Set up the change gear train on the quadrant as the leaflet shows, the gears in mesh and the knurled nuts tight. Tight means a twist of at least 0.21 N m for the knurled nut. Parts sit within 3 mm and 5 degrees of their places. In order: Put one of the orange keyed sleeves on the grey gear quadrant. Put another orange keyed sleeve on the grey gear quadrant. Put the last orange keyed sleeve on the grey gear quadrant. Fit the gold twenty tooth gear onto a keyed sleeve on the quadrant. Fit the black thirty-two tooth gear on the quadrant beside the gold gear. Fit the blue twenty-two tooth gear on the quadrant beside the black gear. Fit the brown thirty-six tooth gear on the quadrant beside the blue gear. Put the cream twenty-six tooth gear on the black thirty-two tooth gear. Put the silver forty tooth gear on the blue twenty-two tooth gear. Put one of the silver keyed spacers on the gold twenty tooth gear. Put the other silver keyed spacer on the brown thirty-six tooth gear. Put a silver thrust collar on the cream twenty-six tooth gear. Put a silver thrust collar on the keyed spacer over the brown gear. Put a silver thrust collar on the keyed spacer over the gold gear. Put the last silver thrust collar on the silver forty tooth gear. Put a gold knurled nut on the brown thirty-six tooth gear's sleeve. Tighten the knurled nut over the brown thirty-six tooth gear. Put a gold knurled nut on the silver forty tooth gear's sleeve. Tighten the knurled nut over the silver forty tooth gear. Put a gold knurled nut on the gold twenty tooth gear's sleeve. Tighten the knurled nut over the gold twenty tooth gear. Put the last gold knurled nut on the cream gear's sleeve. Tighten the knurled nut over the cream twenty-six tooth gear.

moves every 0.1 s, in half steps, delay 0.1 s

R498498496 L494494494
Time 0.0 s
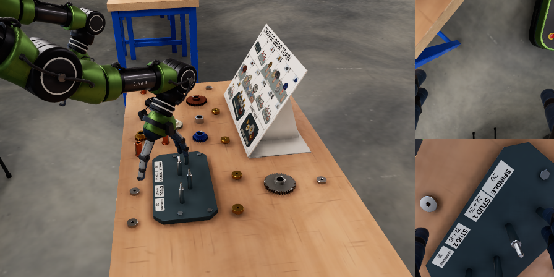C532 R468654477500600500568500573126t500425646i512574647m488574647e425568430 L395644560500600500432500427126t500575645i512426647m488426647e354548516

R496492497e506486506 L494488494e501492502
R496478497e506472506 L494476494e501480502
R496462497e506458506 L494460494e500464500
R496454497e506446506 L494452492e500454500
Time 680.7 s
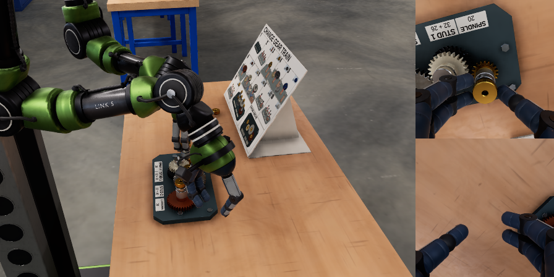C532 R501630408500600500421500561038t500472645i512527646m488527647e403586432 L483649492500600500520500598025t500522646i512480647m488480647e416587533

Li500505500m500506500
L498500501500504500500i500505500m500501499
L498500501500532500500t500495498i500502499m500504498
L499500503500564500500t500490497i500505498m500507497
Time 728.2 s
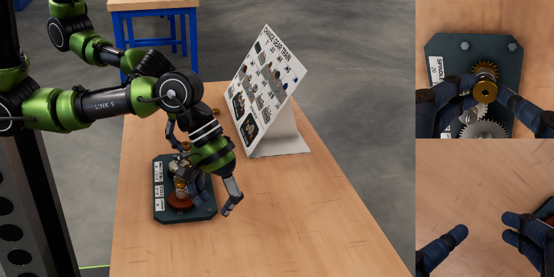C532 R501630408500600500421500561038t500472645i512527646m488527647e403586432 L483650491499600500600501504017t500520644i512484646m488488646e400587547

hold
hold
hold
hold
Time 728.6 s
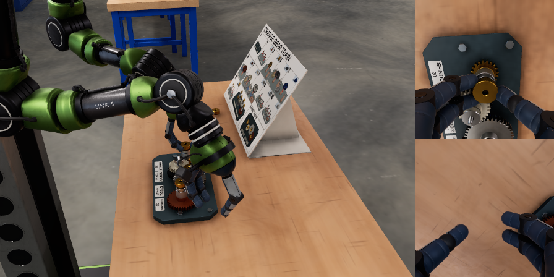C532 R501630408500600500421500561038t500472645i512527646m488527647e403586432 L483650491500600500600500497017t500520644i512484646m488488646e399587548

L497496504500516500500
L497496504500528500500
L497496504500528500500
hold
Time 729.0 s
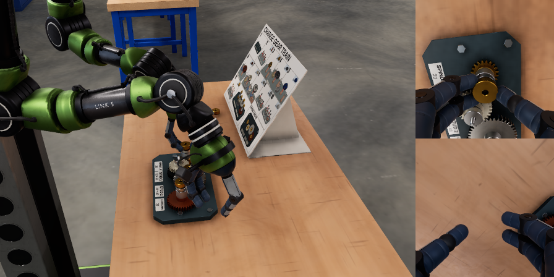C532 R501630408500600500421500561038t500472645i512527646m488527647e403586432 L483650491500600500599500490017t500520644i512484646m488488646e398587548

hold
hold
Lt500473487i500527486m500517491
hold
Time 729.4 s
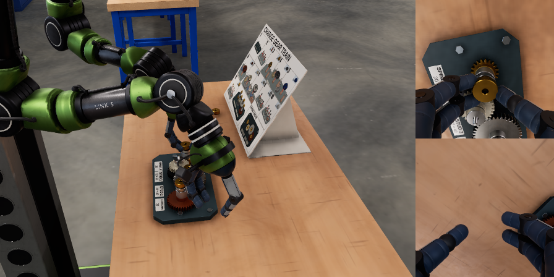C532 R501630408500600500421500561038t500472645i512527646m488527647e403586432 L483650491500600500599500485016t500519644i512483646m488489645e398587548

L497496506502504499500
L497496506502514499500
L497496506502526499500
L498496505500524500500
hold
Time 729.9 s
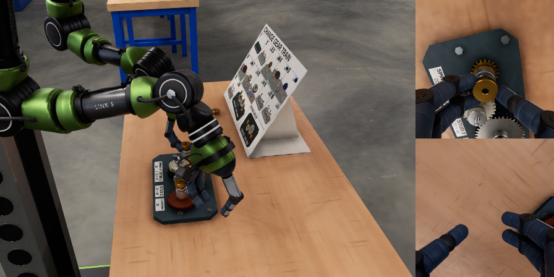C532 R501630408500600500421500561038t500472645i512527646m488527647e403586432 L483650491500600500598500479016t500519644i512483646m488490645e397587548

hold
Li500528486m500515492
hold
hold
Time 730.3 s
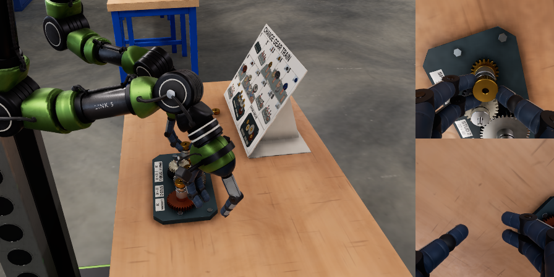C532 R501630408500600500421500561038t500472645i512527646m488527647e403586432 L482650491499600500596500473017t500520644i512482647m488489646e397586548

Lt500486495i500515494m500508497
Lt500501500i500501500m500501500
Lt500501500i500499500m500499500
Lt500503500i500498500m500498499
Lt500503500i500497500m500496499
Lt500507500i500492500m500488500
Lt500508501i500493500m500484501
Lt500504501m500486501
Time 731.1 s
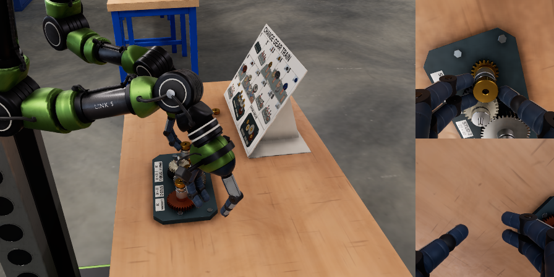C532 R501630408500600500421500561038t500472645i512527646m488527647e403586432 L482650491500600500596500473026t500525644i512478647m488484645e397586548

Lt500500501m500494501
hold
Lt500499500
hold
hold
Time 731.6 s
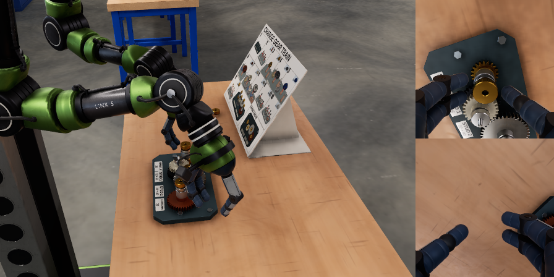C532 R501630408500600500421500561038t500472645i512527646m488527647e403586432 L483650491500600500596500472038t500528645i512473647m488473647e397586548

R496498509499496498500 L496486502500494500500t500502500i500498500m500498500
R491500518500492500500 L496470502500486500500
R486502530500488500500 L496448502500474500500t500502500
R484504538500484500500 L498434508500464500500
R481504542500482500500 L503436523500456500500
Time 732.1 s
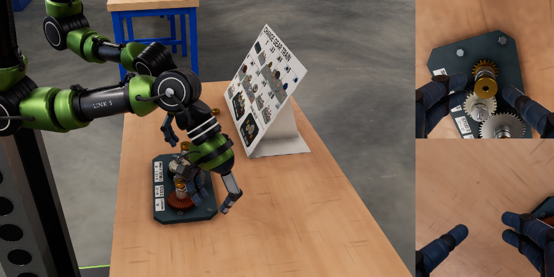C532 R501630410500600500419500559038t500472645i512527646m488527647e401586432 L482646492500600500598500478041t500529645i512471647m488471647e397586549

R480504544500480500500 L507450544500454500500
R480502547500478500500 L514470565502454499500
R478502548500478500500 L521486582502454499500
R478500548502478499500 L523498590502456499500
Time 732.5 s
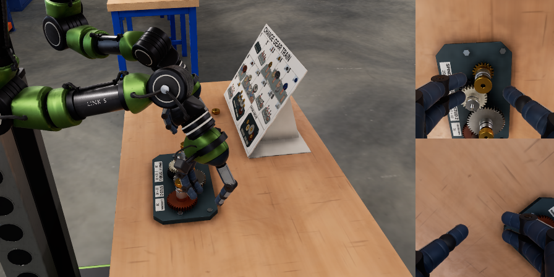C532 R498631417500600500413500550038t500472645i512527646m488527647e397585430 L484638497500600500600500502042t500530645i512471647m488471647e396586548

R479500545502480499500 L523504594500456500500
R478500543502480499500 L522506597501458502500
R480500543500480500500 L522504597501456502500
R479502545500480500500 L524502596502456499500
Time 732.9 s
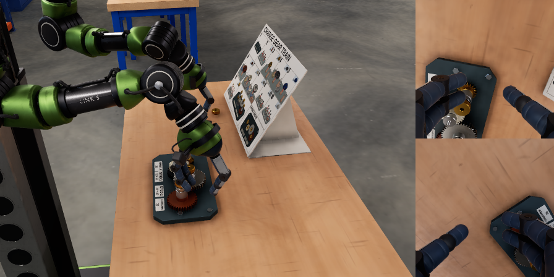C532 R495631424501600500408501540038t500472645i512527646m488527647e392583428 L488638511500600499597501526042t500530645i512471647m488471647e394586547

R480504547500478500500 L525502593502456499500
R478506548500478500500 L525500593502458499500
R478504548500478500500 L523500594502458499500
R477504546502480499500 L523500594502458499500
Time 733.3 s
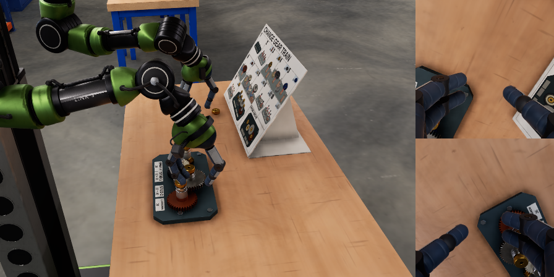C532 R492632431501600499404501529038t500472645i512527646m488527647e389582425 L492638527499600499588501548042t500530645i512471647m488471647e394586544

R477502546502480499500 L523502594502456499500
R476502544503480501500 L525504595502456499500
R476502544501478502500 L525506595503456501500
R476504544501478502500 L526506597503456501500
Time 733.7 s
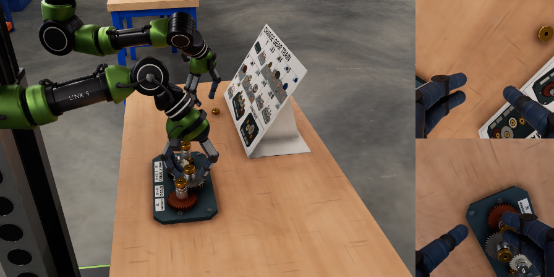C532 R488632439501600500402501518038t500472645i512527646m488527647e387581420 L496639542500600499574501567042t500530645i512471647m488471647e397587540

R476504544500478500500 L526506600503458501500
R478504543500480500500 L527504603502458499500
R479506541500480500500 L525508602502458499500
R483516536502482499500 L523524590502462499500
